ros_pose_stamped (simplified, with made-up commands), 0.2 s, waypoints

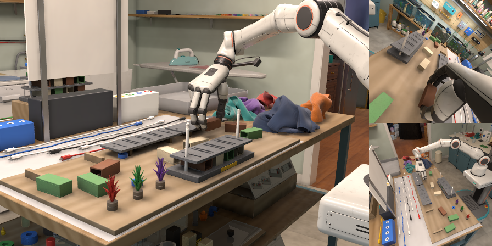R 697 -187 913, 1 0 -100, 11 99 0, 66, tips 21 22 176, 34 109 178, 9 109 178, -14 58 81, -31 58 73. Base. Camera -74 975 1233, 59 -78 -23, -79 -61 3
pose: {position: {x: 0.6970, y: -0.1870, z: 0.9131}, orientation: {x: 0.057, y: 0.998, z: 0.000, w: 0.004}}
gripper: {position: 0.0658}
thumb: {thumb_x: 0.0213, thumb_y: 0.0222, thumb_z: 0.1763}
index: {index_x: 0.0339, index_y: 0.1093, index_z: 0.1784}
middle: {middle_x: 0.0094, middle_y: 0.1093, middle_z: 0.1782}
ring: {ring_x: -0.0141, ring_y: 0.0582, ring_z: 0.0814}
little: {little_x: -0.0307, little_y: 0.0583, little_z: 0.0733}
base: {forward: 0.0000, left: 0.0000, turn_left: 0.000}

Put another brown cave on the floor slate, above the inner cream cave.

pose: {position: {x: 0.6913, y: -0.1794, z: 0.9169}, orientation: {x: 0.078, y: 0.997, z: 0.000, w: 0.003}}
gripper: {position: 0.0508}
thumb: {thumb_x: 0.0216, thumb_y: 0.0337, thumb_z: 0.1753}
index: {index_x: 0.0334, index_y: 0.1031, index_z: 0.1778}
middle: {middle_x: 0.0091, middle_y: 0.1019, middle_z: 0.1767}
ring: {ring_x: -0.0147, ring_y: 0.0599, ring_z: 0.0804}
little: {little_x: -0.0302, little_y: 0.0584, little_z: 0.0728}
base: {forward: -0.0001, left: 0.0000, turn_left: 0.000}
